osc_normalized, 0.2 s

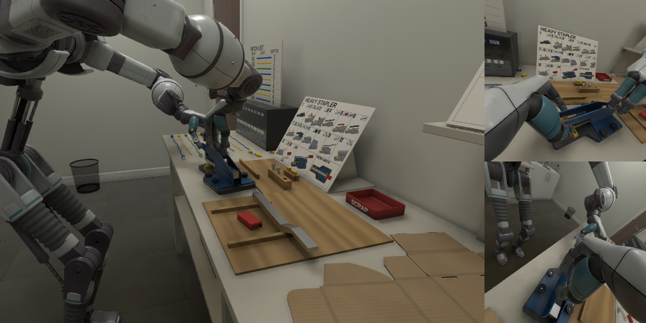R 596 -186 134, 2 -1 -100, -44 90 -1, 33, tips 21 31 153, 34 85 154, 9 84 154. L 560 -3 104, 11 -69 -71, -99 -16 0, 17, tips 21 -32 153, 23 -84 155, 9 -55 93. Camera 534 -1143 385, 14 95 -30, 99 -14 0

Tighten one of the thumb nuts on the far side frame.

[-0.087, -0.079, -0.105, 0.022, -0.011, 0.162, 0.45, 0.000, 0.000, 0.000, 0.000, 0.000, 0.000, 0.000, 0.000, 0.000, 0.000, 0.000, 0.000, 0.000, 0.000, 0.000, 0.72, 0.000, 0.000, 0.000, 0.000, 0.000, 0.000, 0.000, 0.000, 0.000]
